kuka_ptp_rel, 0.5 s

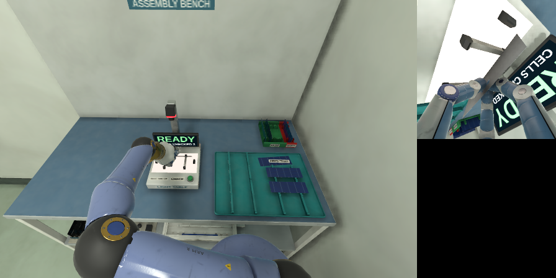R joints -87 66 -68 95 44 37 19, 551 306 88, 55 -20 -81, 83 1 56, 1, tips 0 -9 147, 7 5 146, -6 5 147. Torso joints 571. Base. Head 0 46. Camera 21 151 737, 70 0 -72, 0 -100 0

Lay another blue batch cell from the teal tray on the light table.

PTP_REL {A1 -0.69, A2 -0.20, A3 0.50, A4 1.54, A5 0.64, A6 -1.72, A7 -0.09}
GRIP(16.5)
SET_thumb({thumb_x 0.0, thumb_y -9.7, thumb_z 0.4})
SET_index({index_x 9.7, index_y 5.2, index_z 0.4})
SET_middle({middle_x -10.8, middle_y 5.2, middle_z 0.3})
